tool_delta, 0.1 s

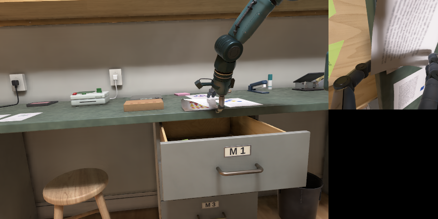R 186 140 749, -5 87 48, -8 -49 87, 75, tips 0 -18 121, 10 72 119, -10 72 119. Camera 336, -1 18 98, 100 5 0

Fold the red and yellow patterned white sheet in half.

R501507493505500500500t500500500i500500499m500500500
